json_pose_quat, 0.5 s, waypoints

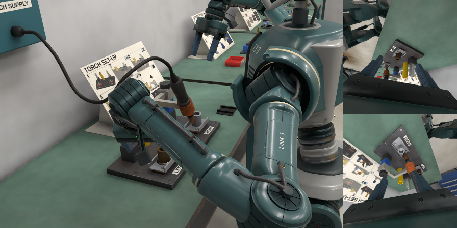R 349 -147 1149, 23 35 -91, -89 44 -6, 68. L 303 338 1065, 18 -55 -82, 95 31 0, 89. Base. Camera -48 914 1460, 41 -81 -42, -91 -42 -7
{"right": {"position": [0.349, -0.147, 1.149], "rotation": [0.196, -0.520, 0.827, 0.086], "gripper": 0.068}, "left": {"position": [0.303, 0.338, 1.065], "rotation": [0.244, 0.559, 0.773, -0.177], "gripper": 0.089}, "base": [0.000, 0.000, 0.000]}

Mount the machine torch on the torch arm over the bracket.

{"right": {"position": [0.353, -0.181, 1.160], "rotation": [0.166, -0.528, 0.827, 0.097]}}
